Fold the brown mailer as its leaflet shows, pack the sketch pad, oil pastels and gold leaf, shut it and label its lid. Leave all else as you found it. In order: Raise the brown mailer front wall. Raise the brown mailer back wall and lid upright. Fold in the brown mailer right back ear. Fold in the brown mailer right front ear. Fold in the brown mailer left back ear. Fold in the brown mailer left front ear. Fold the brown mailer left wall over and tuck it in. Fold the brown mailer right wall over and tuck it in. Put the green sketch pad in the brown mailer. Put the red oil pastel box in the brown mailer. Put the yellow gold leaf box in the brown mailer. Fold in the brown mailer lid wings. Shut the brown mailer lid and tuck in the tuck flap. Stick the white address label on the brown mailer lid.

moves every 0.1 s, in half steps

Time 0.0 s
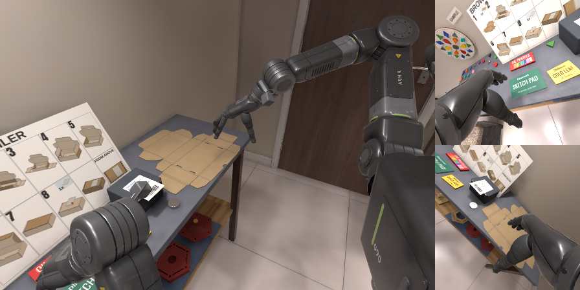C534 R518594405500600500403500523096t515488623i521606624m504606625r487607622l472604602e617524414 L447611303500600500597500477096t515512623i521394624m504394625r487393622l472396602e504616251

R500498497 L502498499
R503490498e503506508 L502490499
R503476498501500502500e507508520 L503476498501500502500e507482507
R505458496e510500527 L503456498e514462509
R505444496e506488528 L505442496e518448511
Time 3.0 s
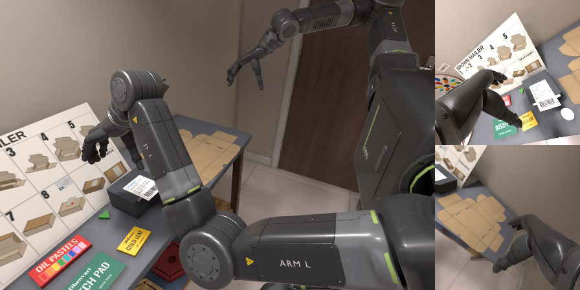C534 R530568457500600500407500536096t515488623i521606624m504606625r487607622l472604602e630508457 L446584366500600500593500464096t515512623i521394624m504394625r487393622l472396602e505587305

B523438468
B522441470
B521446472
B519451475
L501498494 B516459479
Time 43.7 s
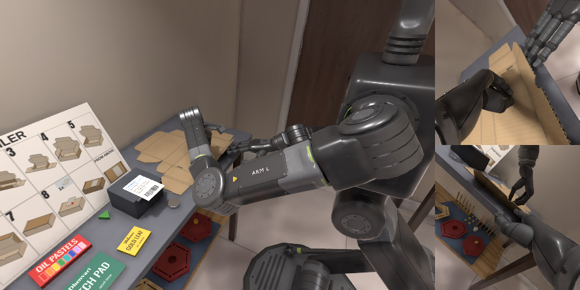C534 R537644436467594507408467521051t568579583i526641600m504648608r482642601l460621587e645620462 L492635441493600495469494405006t515464624i521443625m504443625r488442622l472440610e506597348

R491490504502500499500 Li502492502
R487486507502500496500
R486484508501500494500
R483484507t499500500r499502498
R481486508
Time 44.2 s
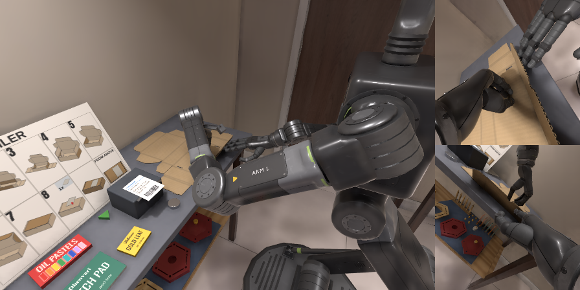C534 R535642437470595507407469522050t567579583i526641600m505647608r482642600l460621587e641620463 L492635441493600496470494405006t515464624i521442626m504443625r488442622l472440610e506597348

R481490508t499500499m502507492r499501499
R481492508
R481494508m501508491r500500501 Li501494501
R481496508t501500501m499507493r501502498
R480498510
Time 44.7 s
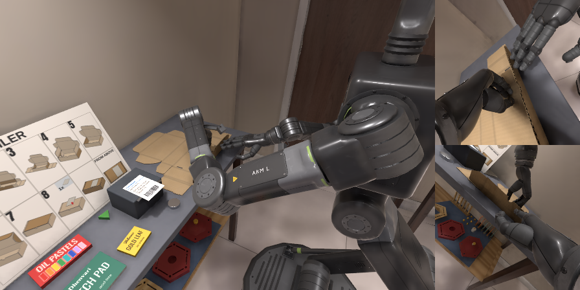C534 R531640439470595507407469522051t566579582i526641600m505649607r482644599l460621587e638621464 L492635441493600496469494405006t515464624i522442625m504443625r488442622l472440610e506597348

R480500510t501500501m499505495 Li500495502
R480502510
R481502508t501500500
R484502509
R487502507 Li500495501
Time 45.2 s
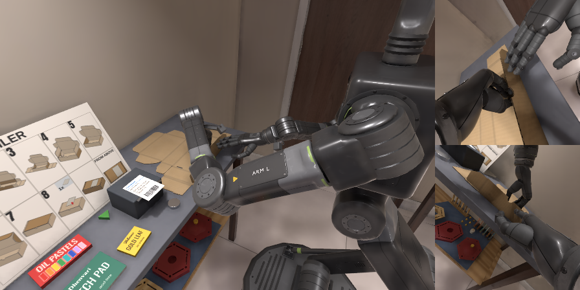C534 R528640440469595507407469521051t568579583i526641600m505649606r482645598l460621587e635621465 L492635441493600496469494405006t515464624i521442626m504443625r488442622l472440610e506597348

hold
Li501496501
hold
hold
R503502498t499500500
R509502496 Li500497502
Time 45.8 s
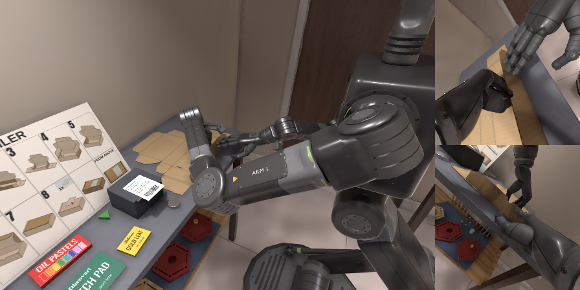C534 R527640440469595507408468521052t567579583i526641600m505651605r482645598l460621587e635621465 L492635441493600496469494405006t515464624i521442625m504443625r488442622l472440610e506597348

R517504490
R523504488
R525504487t499501499
R528502487 Li501496501
R528502487t499500499e521492502
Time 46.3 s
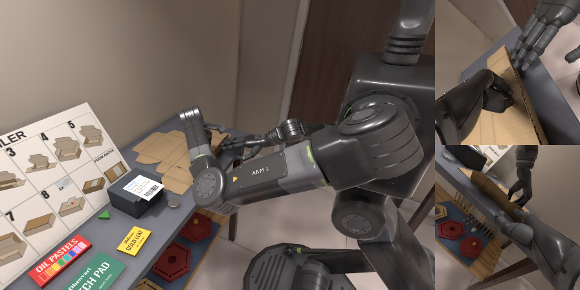C534 R532641438469595507408468521052t566579582i526641600m504652604r482645597l460621587e639621463 L492635441493600496469494405006t515464624i521443626m504443625r488442622l472440610e506597348

R525500487
R519500489t501499501 Li501496500
R513500491
R508500494t501500501
Li500497501
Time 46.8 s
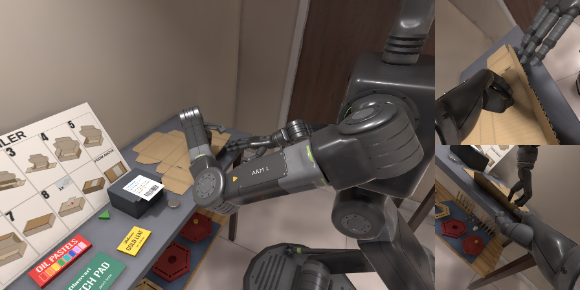C534 R537641436470595507407469521053t567579583i526641600m504653603r482645597l460621587e643620463 L492635441493600496469494405006t515464624i521442625m504443625r488442622l472440610e506597348

hold
hold
hold
R499500498 L501504494
R498502497 L499498496
R497504492 L497492500i501498501
